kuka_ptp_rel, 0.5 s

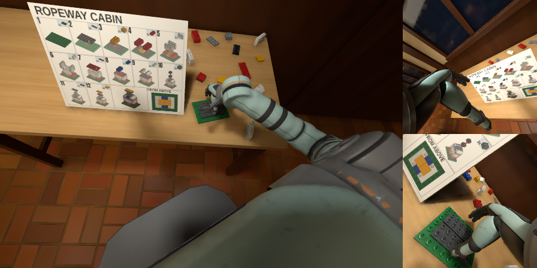R joints 9 44 -13 125 45 -95 77, 440 -304 742, 0 0 -100, 97 -23 0, 71, tips 13 -2 105, 18 81 106, 4 81 105. L joints 149 49 -94 100 130 -94 109, 468 3 1179, 0 0 -100, -100 0 0, 81, tips 13 10 103, 18 -89 104, 3 -90 105. Torso joints 184. Base. Head -30 55. Camera 155 -37 1279, 32 -29 -90, -49 -87 10

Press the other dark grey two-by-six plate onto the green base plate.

R: PTP_REL {A1 0.43, A2 0.10, A3 -0.28, A4 -0.94, A5 -0.60, A6 1.33, A7 -0.98}
R: GRIP(54.8)
R: SET_thumb({thumb_x 0.1, thumb_y 7.3, thumb_z 0.0})
R: SET_index({index_x -0.1, index_y -6.8, index_z 0.0})
R: SET_middle({middle_x 0.1, middle_y -8.7, middle_z 0.0})
